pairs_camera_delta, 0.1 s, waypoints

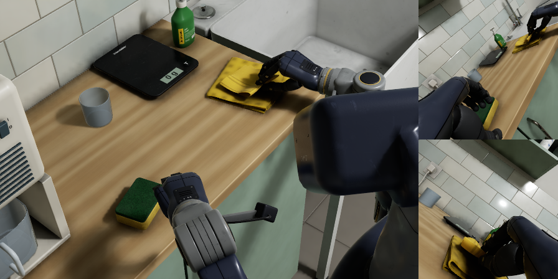R 125 -129 1354, -65 23 73, -60 -74 -31, 0, tips 16 38 125, 21 54 127, 5 51 127, -13 48 122, -28 49 109. L -33 123 1023, -5 44 90, 27 87 -41, 45, tips 15 -17 124, 21 -77 125, 4 -77 125, -12 -77 121, -28 -80 109. Camera 1785, -4 -71 -70

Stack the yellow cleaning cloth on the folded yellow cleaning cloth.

R: position x=-4 y=-4 z=-1 rotation rx=+0.2 ry=-0.2 rz=+0.1 grip=+6 thumb thumb_x=-1 thumb_y=-9 thumb_z=-1 index index_x=+0 index_y=+11 index_z=-1 middle middle_x=-1 middle_y=+15 middle_z=-1 ring ring_x=+0 ring_y=+15 ring_z=+0 little little_x=+0 little_y=+18 little_z=+0 | L: position x=+0 y=+0 z=+0 rotation rx=-0.2 ry=-0.3 rz=-0.3 grip=-1 thumb thumb_x=+0 thumb_y=+0 thumb_z=+0 index index_x=+0 index_y=+1 index_z=+0 ring ring_x=+0 ring_y=+1 ring_z=+0 little little_x=+0 little_y=+0 little_z=+0
